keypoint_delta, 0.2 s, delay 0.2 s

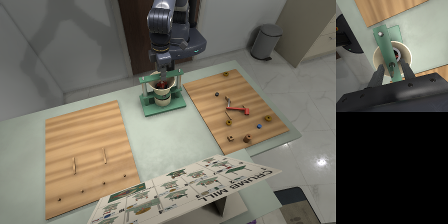R -25 542 581, 0 100 0, 30 0 -95, 45. Base. Camera 1582, 0 82 58, 100 0 0

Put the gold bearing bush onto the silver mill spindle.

R504453500499501499500501499 B500500500
